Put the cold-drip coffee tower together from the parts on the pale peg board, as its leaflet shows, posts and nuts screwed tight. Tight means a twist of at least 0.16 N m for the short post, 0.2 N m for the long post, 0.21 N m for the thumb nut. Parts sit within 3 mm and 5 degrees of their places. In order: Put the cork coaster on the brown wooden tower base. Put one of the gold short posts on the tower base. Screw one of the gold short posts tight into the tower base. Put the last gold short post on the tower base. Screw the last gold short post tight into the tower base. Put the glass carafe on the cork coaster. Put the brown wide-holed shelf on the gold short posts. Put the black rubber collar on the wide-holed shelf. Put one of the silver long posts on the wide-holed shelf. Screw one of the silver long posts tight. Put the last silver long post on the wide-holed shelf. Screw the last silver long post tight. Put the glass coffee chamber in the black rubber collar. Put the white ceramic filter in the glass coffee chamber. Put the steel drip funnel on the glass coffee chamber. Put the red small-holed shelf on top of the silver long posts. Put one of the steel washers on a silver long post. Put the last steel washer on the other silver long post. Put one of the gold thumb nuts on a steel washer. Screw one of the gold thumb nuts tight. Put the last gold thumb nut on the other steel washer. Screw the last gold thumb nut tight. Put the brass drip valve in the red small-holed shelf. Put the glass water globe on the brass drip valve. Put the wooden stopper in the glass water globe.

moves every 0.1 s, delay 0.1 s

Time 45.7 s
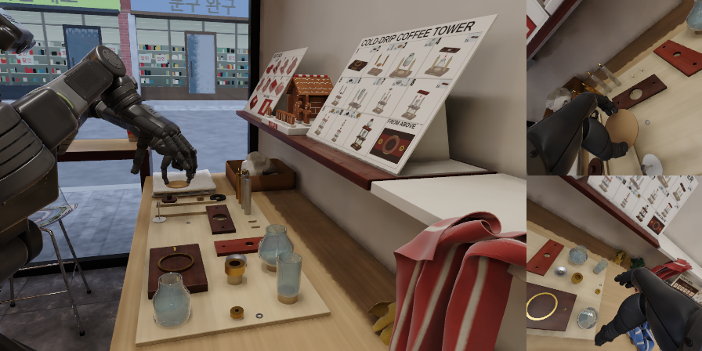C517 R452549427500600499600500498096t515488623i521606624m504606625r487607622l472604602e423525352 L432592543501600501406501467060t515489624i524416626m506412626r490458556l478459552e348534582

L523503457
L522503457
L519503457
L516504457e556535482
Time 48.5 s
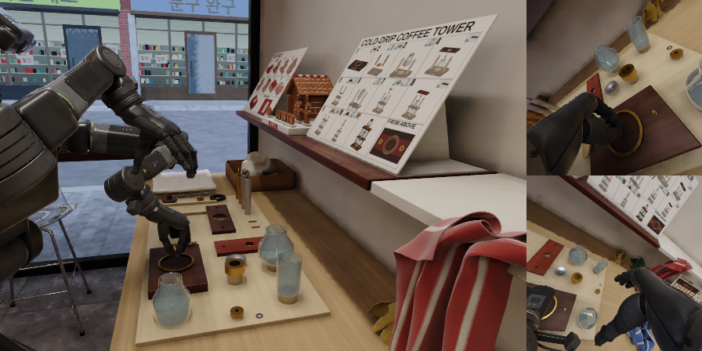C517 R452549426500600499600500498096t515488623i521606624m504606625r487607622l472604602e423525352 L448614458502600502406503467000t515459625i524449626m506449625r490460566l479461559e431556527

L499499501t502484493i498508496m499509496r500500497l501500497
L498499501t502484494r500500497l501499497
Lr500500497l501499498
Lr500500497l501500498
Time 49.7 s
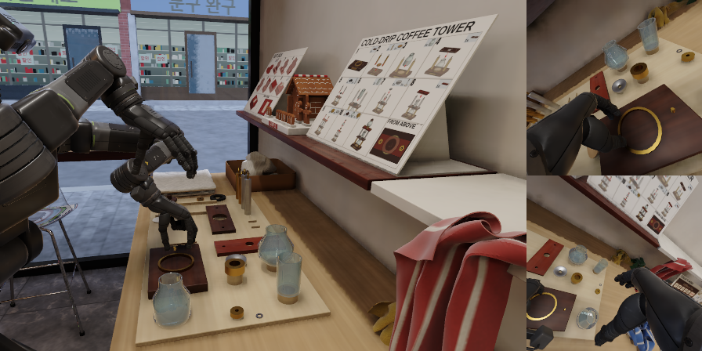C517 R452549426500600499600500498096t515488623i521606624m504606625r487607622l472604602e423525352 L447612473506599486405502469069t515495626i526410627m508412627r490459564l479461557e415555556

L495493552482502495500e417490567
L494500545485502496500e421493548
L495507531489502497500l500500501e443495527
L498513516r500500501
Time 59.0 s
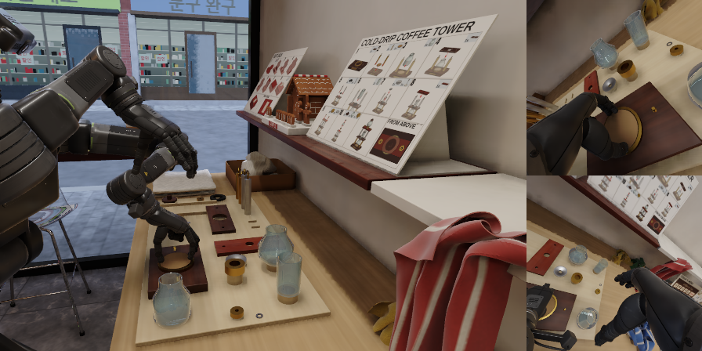C517 R452549426500600499600500498096t515488623i521606624m504606625r487607622l472604602e423525352 L447618459501600500406501467060t515490625i524416626m506413625r490457556l478458552e431557528

hold
hold
Ll500500499
Lt501489499i500504500m500506499r500501502l501501501
Lt500499500i500498500m500502500r500504504l501503503
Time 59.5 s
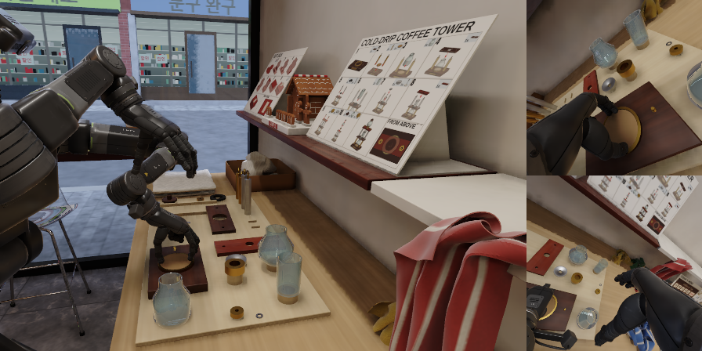C517 R452549426500600499600500498096t515488623i521606624m504606625r487607622l472604602e423525352 L447618459501600500405501467060t515490625i524416626m506413625r490457556l478458551e431557529

Lt500505500i500495500m500498500r500502508l501502507
Lt500506500i500494500r500501507l500501504
Lt500507500i500496500m500497500l500500502
Lt500508499r500500502l500500502
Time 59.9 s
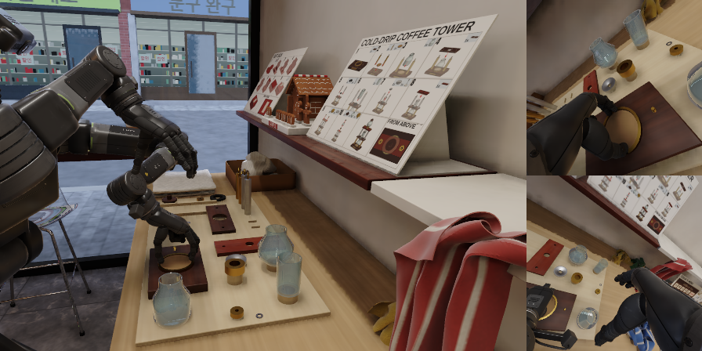C517 R452549426500600499600500498096t515488623i521606624m504606625r487607622l472604602e423525352 L448618459501600500406501467064t515491625i524411626m506412625r490460564l479461557e431557529

Lt500508499
L498501500t500507499r500500501
L498492500t500501500l500500501
L499483501t500498501
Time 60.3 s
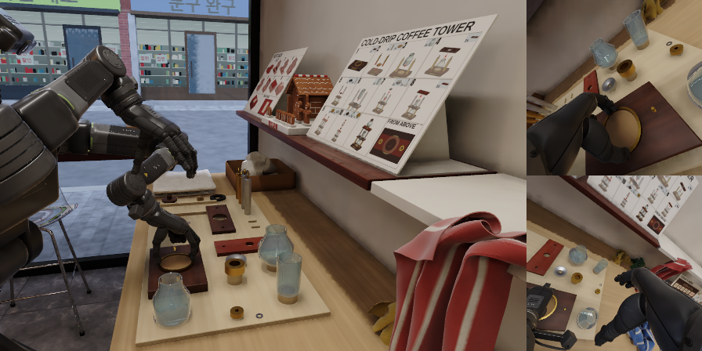C517 R452549426500600499600500498096t515488623i521606624m504606625r487607622l472604602e423525352 L447618459501600500406501467074t515499624i524411626m506410625r490460566l479461559e431557528

L500479501t500497501
L499483501m500501500
L499488501
L499494500
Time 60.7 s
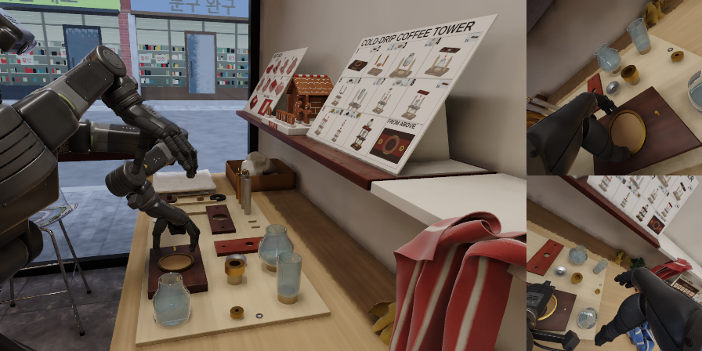C517 R452549426500600499600500498096t515488623i521606624m504606625r487607622l472604602e423525352 L447610459501600500405501467071t515496625i524411626m506410625r490460566l478461559e431554529

hold
L499499500
hold
hold
R494499489500499500500e491496487 L499496514500499499500t500496500i500504500m500506500e495494513
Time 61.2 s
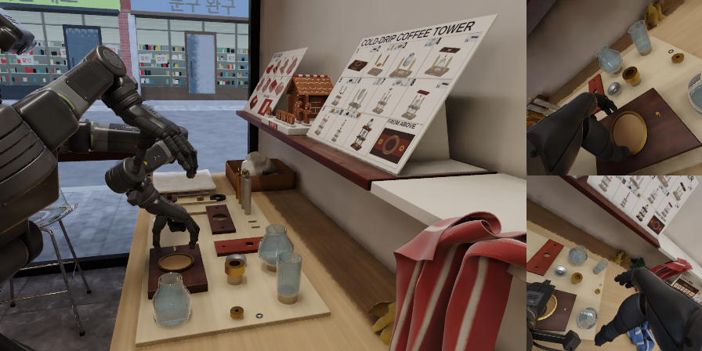C517 R452549426500600499600500498096t515488623i521606624m504606625r487607622l472604602e423525352 L447610459501600500405501467071t515496625i524411626m506410625r490460566l478461559e431554529

R489498477500497500500e480491472 L498493530500498499500t500491500i500510500m500511500e488491529
R483496463500496500500e467489457 L497491547500497500500t500490500i500511500m500512500e478490546
R479496453500495500500e460498450 L497490558500496500500t500491500i500510500m500505500e468490557
R476498448500494500500e456511449 L498488563500496500500t500492500i500505500m500505500e458489559
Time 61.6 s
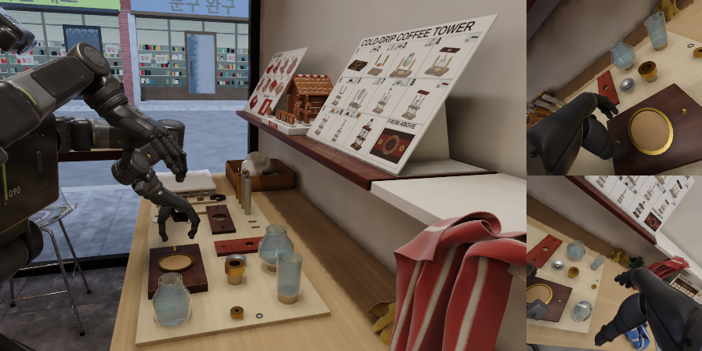C517 R446549412501600499600500503096t515488623i521606624m504606625r487607622l472604602e411522336 L447607478502600500407502463049t515486625i524422626m506422625r490460566l478461559e422550547

R476499447500493500500e452518452 L499487563500496500500t500498500i500503500e451488556
R477500448500494500500e448519457 L499487564500496500500t500497500e444489553
R479499451500495501500 L498487564501496500500t500496499i500504499m500502499r500500499e440492547
R484498463500496501500 L500487564501496500500t500498500i500501500m501500500r499500500e438494539
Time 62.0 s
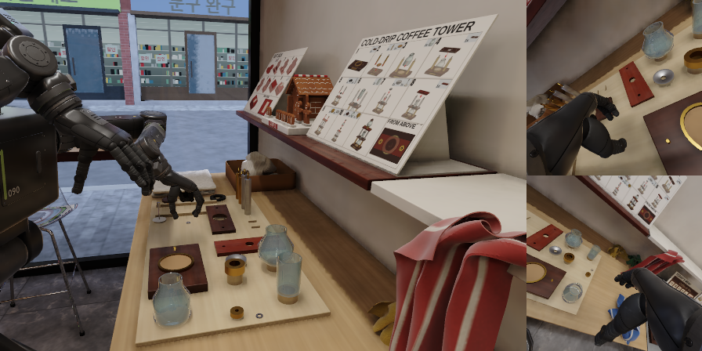C517 R437549390501600500599499512096t515488623i521606624m504606625r487607622l472604602e389530317 L447601505502600500409502458041t515481625i524426626m506426625r490460566l478461559e399545570

R489498476500497500500 L502488564500496500500m500499500r500500501e437495531
R494499489 L506489564500495501500t500501500i500498500m500499501r500500501
L510488563500495500500
L514488563500496500500
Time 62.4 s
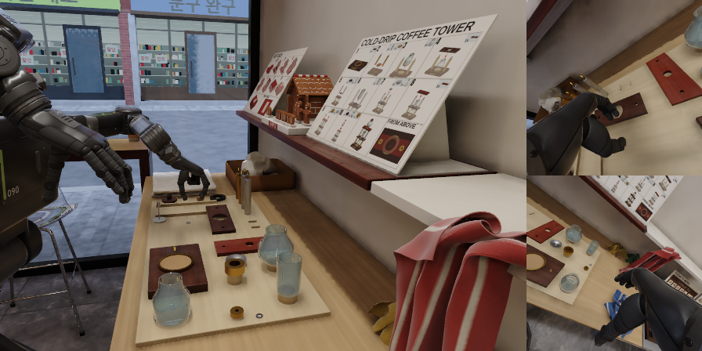C517 R433548383501600500599499515096t515488623i521606624m504606625r487607622l472604602e381533313 L449596532501600500412501452041t515481624i524425625m506425626r490460566l478461559e374544580

L517487562500496500500
L520486560501496500500
R500499499 L522486559501496500500
L523487560500495500500
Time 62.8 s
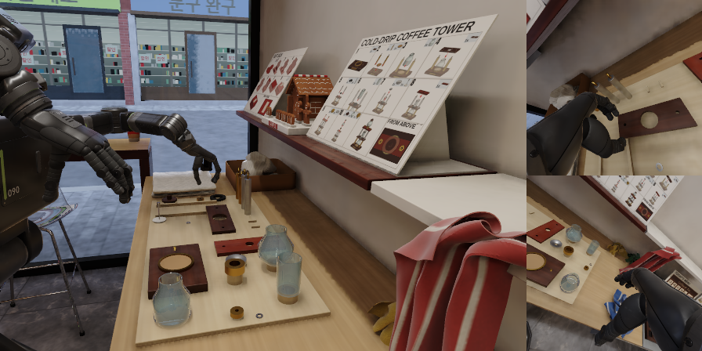C517 R433548383501600500599499515096t515488623i521606624m504606625r487607622l472604602e381533313 L457591558501600500415501447041t515481624i524425625m506425626r490460566l478461559e365544582

L524488559500495500500
L526489556501496500500
L527488555501496500500
L528489555501496500500e523494497
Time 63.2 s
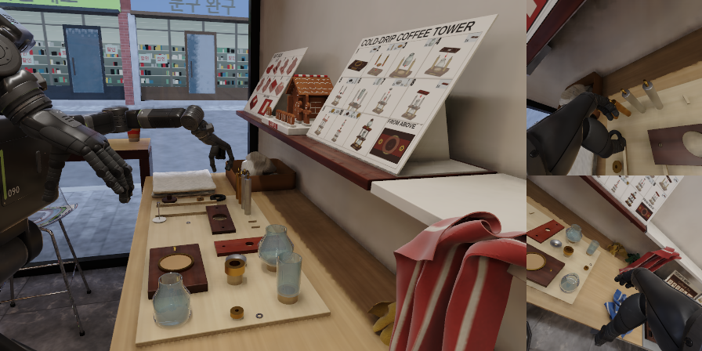C517 R433548383501600500599499515096t515488623i521606624m504606625r487607622l472604602e381533313 L468586583500600500418500442041t515481624i524425625m506425626r490460566l478461559e370543581

L528490555501496499500
L526492552501496499500
L522498546501496500500
L514508528
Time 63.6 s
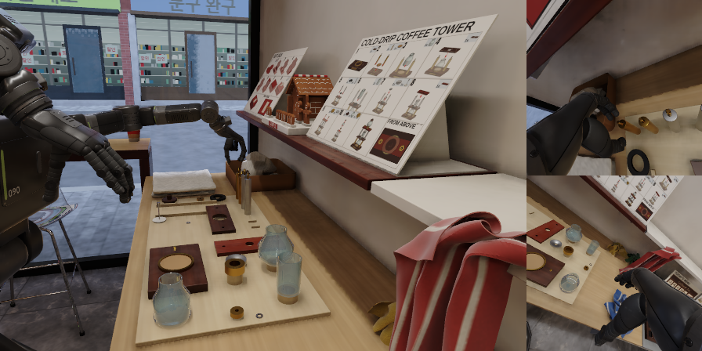C517 R434548384501600500599499515096t515488623i521606624m504606625r487607622l472604602e381533313 L479584606500600500422500438041t515481624i524425625m506425626r490460566l478461559e382541578

L505516510
L501513500
L500504499
L500500498
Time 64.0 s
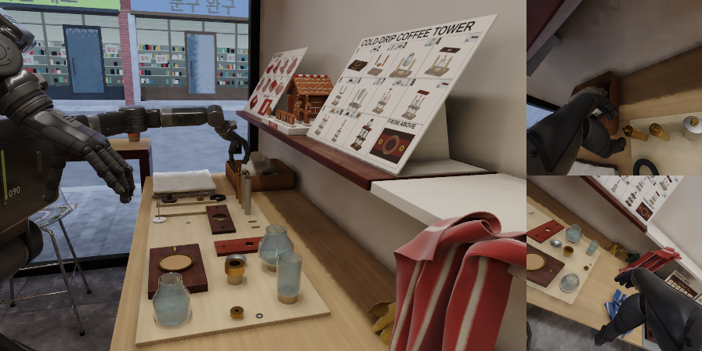C517 R434548384501600500599499515096t515488623i521606624m504606625r487607622l472604602e381533313 L480589609500600501422500437041t515481624i524425625m506425626r490460566l478461559e384542577

hold
hold
L499499499
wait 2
R499499498 L500498498
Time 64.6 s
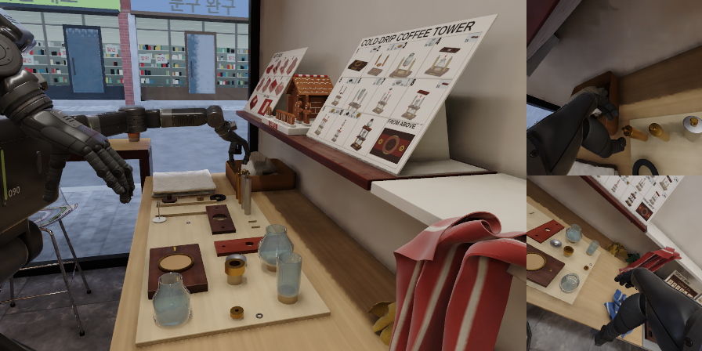C517 R434548384501600500599499515096t515488623i521606624m504606625r487607622l472604602e381533313 L480589609500600501422501437041t515481624i524425625m506425626r490460566l478461559e384542577

R499499497
L500498498
hold
hold
hold
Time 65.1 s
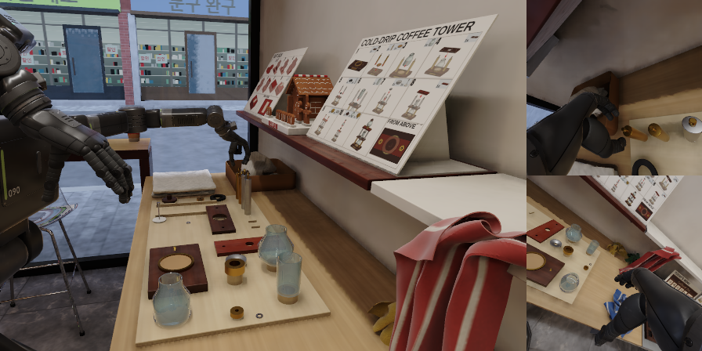C517 R433548383501600500599499515096t515488623i521606624m504606625r487607622l472604602e381533313 L480589608500600501422501437041t515481624i524425625m506425626r490460566l478461559e384542577

L500508499
L500517498
L500522498
L500521498
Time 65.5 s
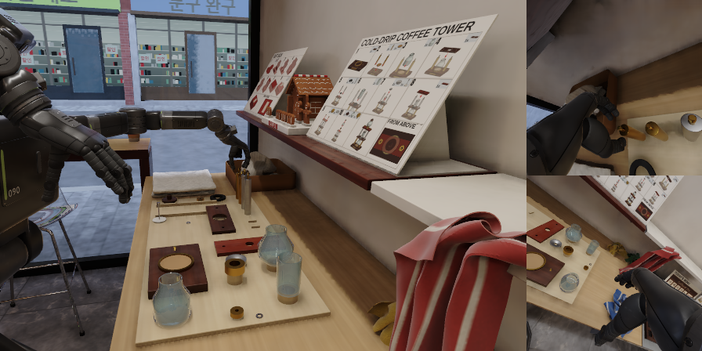C517 R433548383501600500599499515096t515488623i521606624m504606625r487607622l472604602e381533313 L480595608500600501422500437041t515481624i524425625m506425626r490460566l478461559e384544577

L500520499
L500517499
L500510499
hold
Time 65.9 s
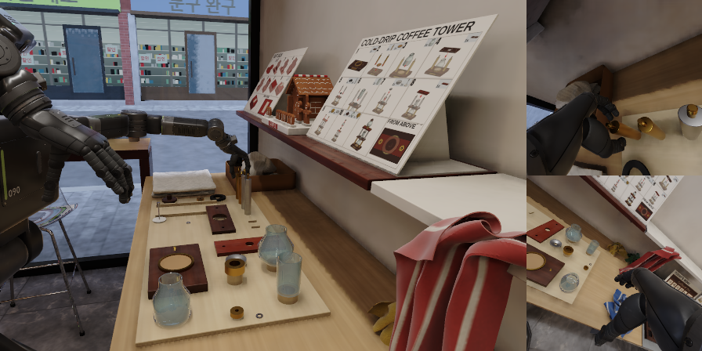C517 R433548383501600500599499515096t515488623i521606624m504606625r487607622l472604602e381533313 L481603608500600501422500437041t515481624i524425625m506425626r490460566l478461559e384546577

hold
L499498499t500497500i500502500m500503500
Lt500495500i500505500m500506500
Lt500495500
Lt500495500i500505500m500506500
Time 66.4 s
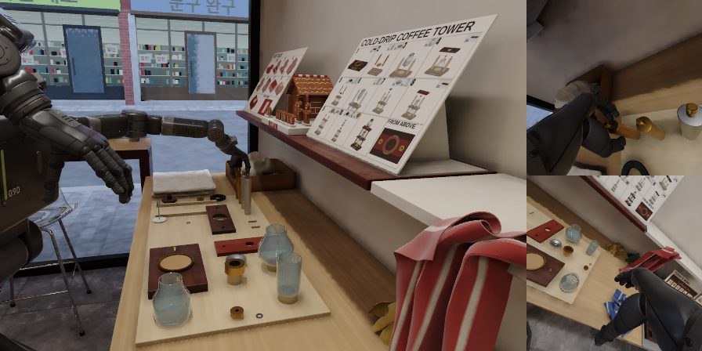C517 R433548383501600500599499515096t515488623i521606624m504606625r487607622l472604602e381533313 L481603608500600501422501437034t515478624i524428625m506429626r490460566l478461559e384546577

Lt500496500i500505500m500506500
Lt500496500i500505500m500506500
Lt500496500i500505500m500506500
Lt500495500i500505500m500506500
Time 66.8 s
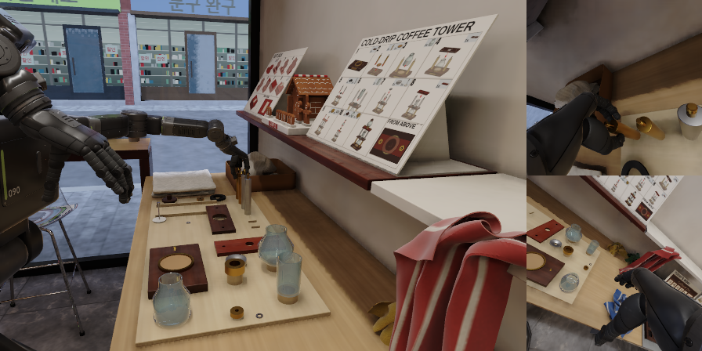C517 R433548383501600500599499515096t515488623i521606624m504606625r487607622l472604602e381533313 L481603608500600501422501437023t515473624i524434625m506436626r490460566l478461559e384546577

Lt500501500i500505500m500501499
Li500505500
Li500505500
Lt500493498i500501499m500503499r500500499
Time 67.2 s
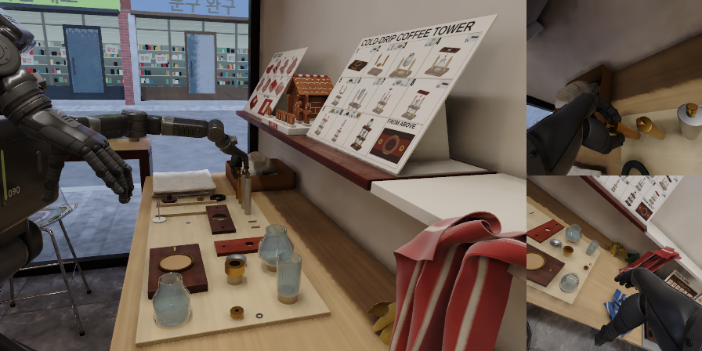C517 R433548383501600500599499515096t515488623i521606624m504606625r487607622l472604602e381533313 L481603608500600501422501437021t515475625i524440626m506438625r490460566l478461559e384546577

Lt501487498i499502499m500505499r500500497l501500498
L499496499t501489498
L499485499t501489497i499505498m500505498r500500497l501500497
L500471499t501489497i499507498m499507497r500500497
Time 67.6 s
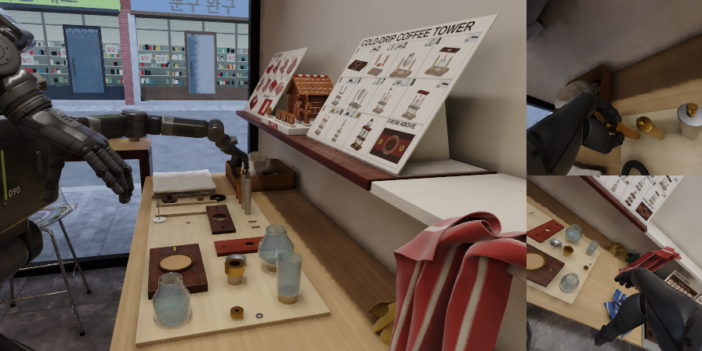C517 R433548383501600500599499515096t515488623i521606624m504606625r487607622l472604602e381533313 L481602608500600501422500437018t515472625i524439626m507438626r490460564l479461558e384546577

L500458498t501487497m499508497r500500497l501500498
L498452496r500500497l500500498e497487500
L493453490t501485496i499507498m500508497r500500497l500500498e493487502
L488458481t501483495i499508497l500500498e488490504
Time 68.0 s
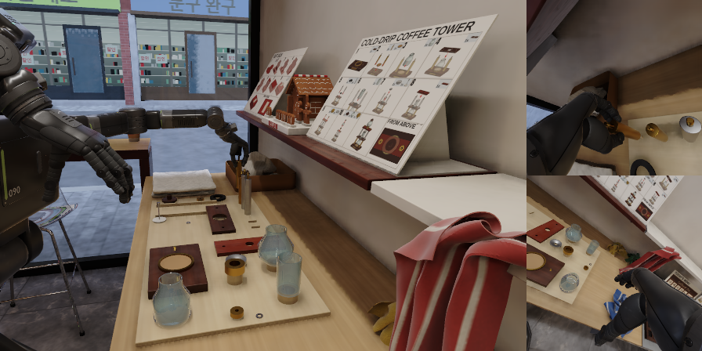C517 R434548383501600500599499515096t515488623i521606624m504606625r487607622l472604602e380532313 L480585607500600501422501437018t515472625i524440626m506439625r490460560l479461555e382541578

L479468467t501482495m500509496r500499497l500499498
L472475454i498508497l500499498
L467481446
L466484443
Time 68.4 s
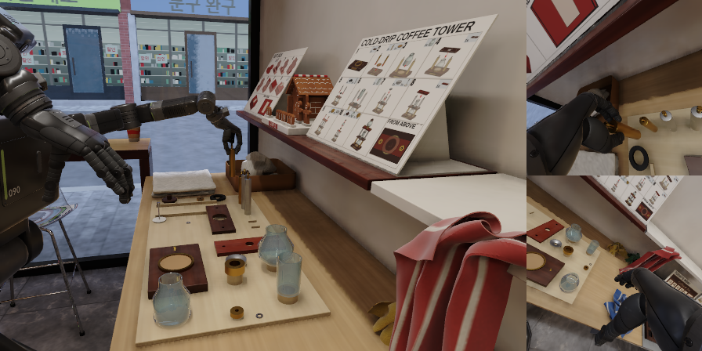C517 R433548383501600500599499515096t515488623i521606624m504606625r487607622l472604602e380533313 L471573592501600501422501437017t515471625i524440625m506439625r490459557l479460552e372540581

L465485442r500499499l500499499
L465485443
L466486443
L467487442r499498499
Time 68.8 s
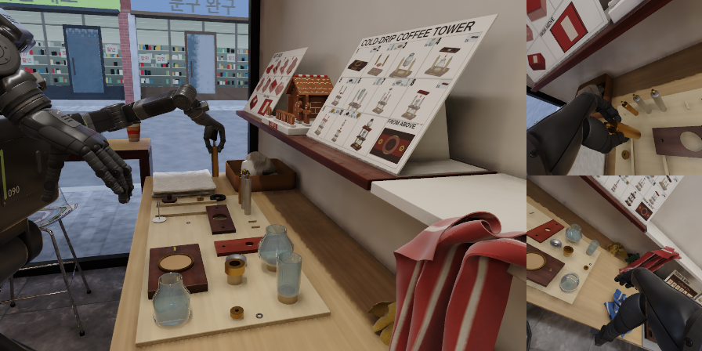C517 R433548383501600500599499515096t515488623i521606624m504606625r487607622l472604602e380533313 L456567568501600502422502437017t515471625i524440625m506439625r490459556l478459551e366541582

L469487442
L471487442
Re500500501 L474487440e524486494
L478486439e534480490
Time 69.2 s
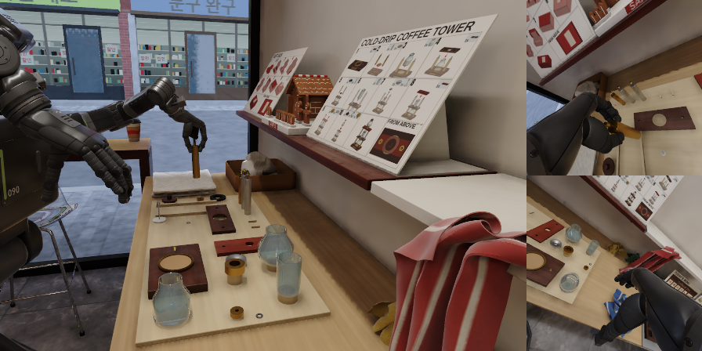C517 R433548383501600500599499515096t515488623i521606624m504606625r487607622l472604602e381533313 L443562544501600501422502437017t515471625i524440625m506439625r490457556l478459551e372538581

L485485437e546474484
L491486434e552464476
L499485432e551449465
L505486433e544441457
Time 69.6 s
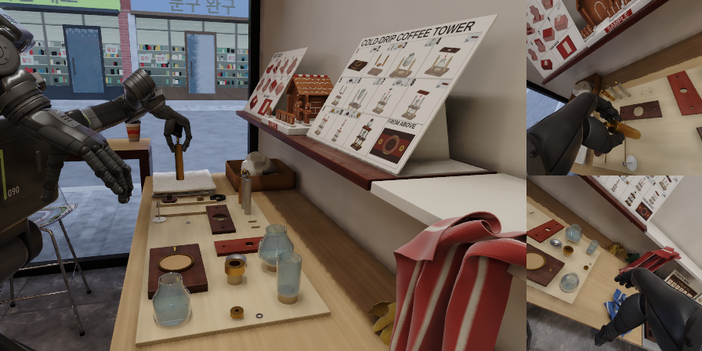C517 R433548383501600500599499515096t515488623i521606624m504606625r487607622l472604602e381533313 L437556518501600501422502437017t515471625i524440625m506439625r490457556l478459551e391523571

L510486432e536436447
L512486432e526435439
L513486434e517441436
L513486436e518458436
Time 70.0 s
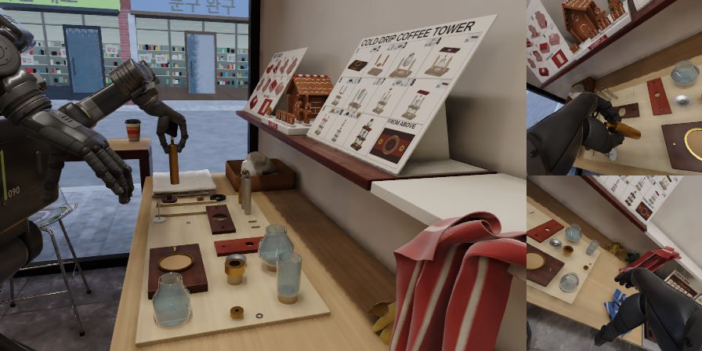C517 R433548383501600500599499515096t515488623i521606624m504606625r487607622l472604602e381533313 L442551489500600502422501437017t515471625i524440625m506439625r490457556l478459551e404496546

L514487438e521476439
L515489438e521486439
L514497439e519494440
L512507441e518501442
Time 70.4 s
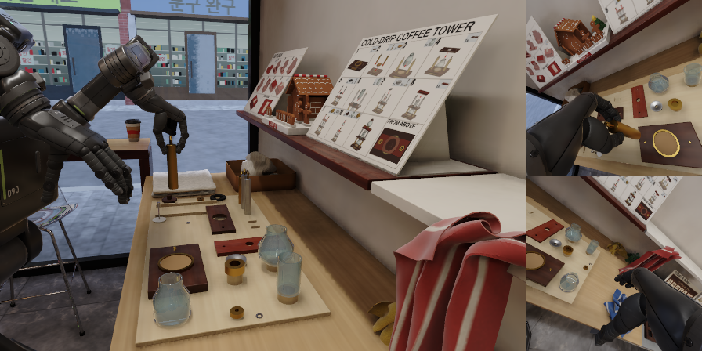C517 R433548382501600500599499515096t515488623i521606624m504606625r487607622l472604602e381533313 L448546462500600502422501437017t515471625i524440625m506439625r490457556l478459551e412489519

L510524448
L509540459
L506554476
L503560489
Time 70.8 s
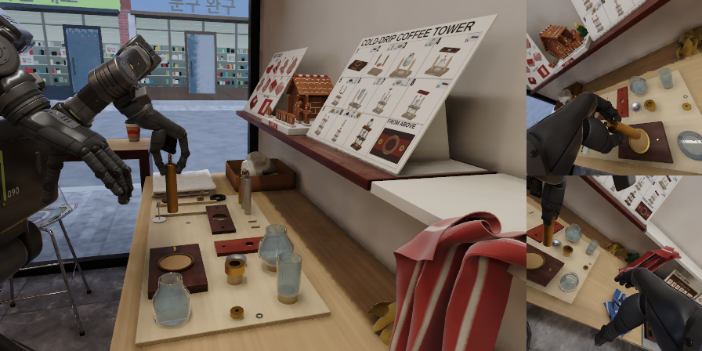C517 R433548382501600500599499515096t515488623i521606624m504606625r487607622l472604602e381533313 L452559441500600502422501437017t515471625i524440625m506439625r490457556l478459551e421495500

L501564498
L501561501
L501547501
L500531501
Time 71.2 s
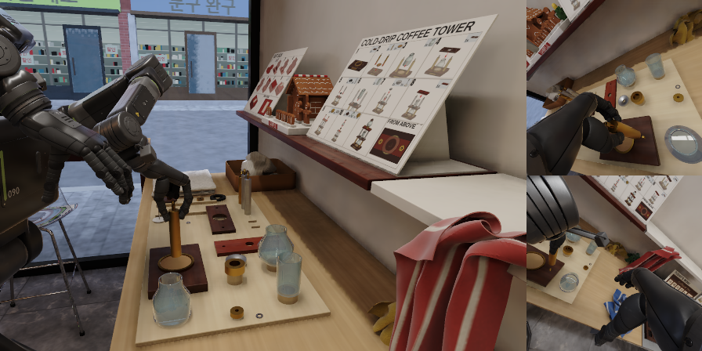C517 R434548383501600500599499515096t515488623i521606624m504606625r487607622l472604602e381533313 L453586439500600501422501437017t515471625i524440625m506439625r490457556l478459551e428508496

L499515502
L498505502
L499500502
hold
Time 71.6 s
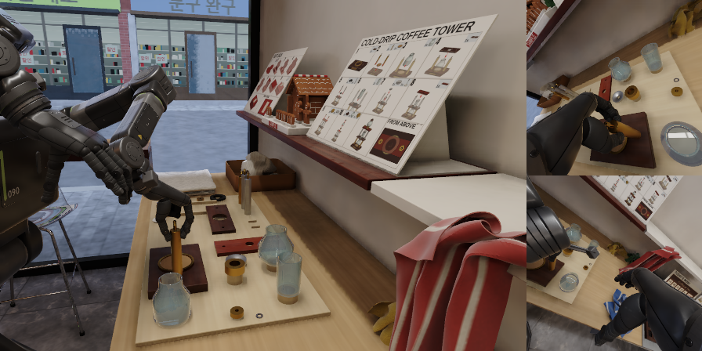C517 R433548382501600500599499515096t515488623i521606624m504606625r487607622l472604602e381533313 L453592439500600501422501437017t515471625i524440625m506439625r490457556l478459551e429511495

hold
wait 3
L499499502
L499499503
Lt501483495m499510496
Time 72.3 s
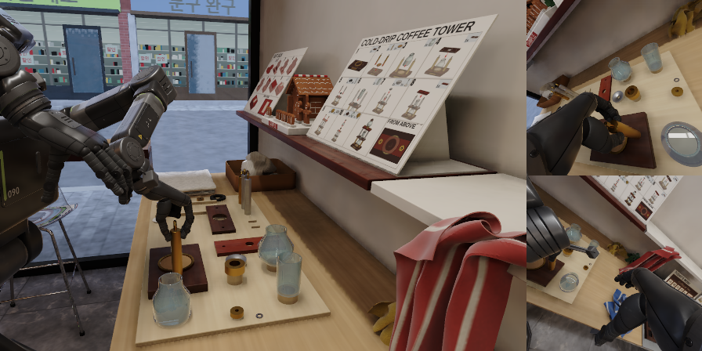C517 R434548382501600500599499515096t515488623i521606624m504606625r487607622l472604602e381533313 L453592440500600501422501437017t515471625i524440625m506439625r490457556l478459551e429511496

hold
hold
L499502501
L498505501500500501500
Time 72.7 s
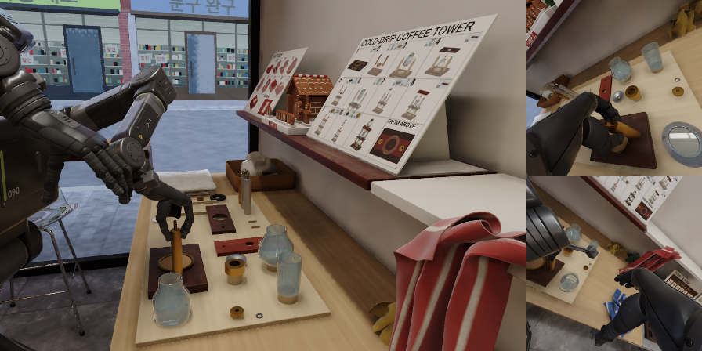C517 R434548383501600500599499515096t515488623i521606624m504606625r487607622l472604602e381533313 L453592440500600501422501437017t515471625i524440625m505439625r490457556l478459551e429511496

L498506501
L499505501
L499503501
L499502501
